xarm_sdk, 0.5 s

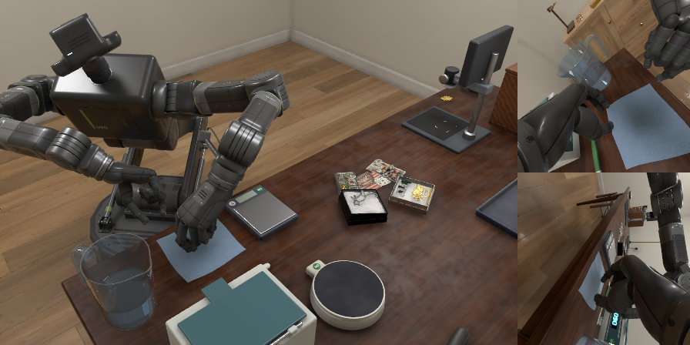R 590 269 63, 49 47 -74, -69 72 0, 15, tips 15 26 124, 15 68 126, 6 44 74, -10 40 66, -22 39 60. L 660 391 74, 0 0 -100, -72 69 0, 27, tips 15 -26 124, 24 -68 125, 6 -68 125, -10 -40 66, -22 -39 60. Camera 1295 601 750, -78 -11 -61, -12 99 -1
right.set_servo_cartesian([589.7, 269.2, 63.5, -180.0, 42.4, -136.4])
right.set_gripper_position(132)
right.move_thumb(14.7, 25.8, 124.1)
right.move_index(15.4, 67.7, 125.5)
right.move_middle(6.0, 43.7, 74.4)
right.move_ring(-10.2, 40.2, 66.2)
right.move_little(-21.7, 38.8, 59.8)
left.set_servo_cartesian([660.3, 391.3, 74.2, -179.9, -0.2, -133.6])
left.set_gripper_position(239)
left.move_thumb(15.0, -25.8, 124.3)
left.move_index(23.8, -67.8, 125.1)
left.move_middle(6.0, -67.8, 125.4)
left.move_ring(-10.0, -40.1, 66.5)
left.move_little(-21.6, -39.2, 59.8)

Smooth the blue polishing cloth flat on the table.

right.set_servo_cartesian([600.5, 293.8, 45.6, -179.8, 42.6, -136.0])
right.set_gripper_position(135)
right.move_thumb(14.5, 25.6, 124.1)
right.move_index(15.5, 67.6, 125.6)
right.move_middle(5.8, 43.7, 73.6)
right.move_ring(-10.4, 40.0, 65.8)
right.move_little(-21.3, 38.8, 59.0)
left.set_servo_cartesian([681.0, 383.6, 55.6, -179.9, -0.3, -136.5])
left.set_gripper_position(237)
left.move_thumb(15.1, -26.0, 124.3)
left.move_index(23.8, -67.0, 125.2)
left.move_ring(-10.0, -40.2, 66.8)
left.move_little(-21.3, -39.3, 59.7)
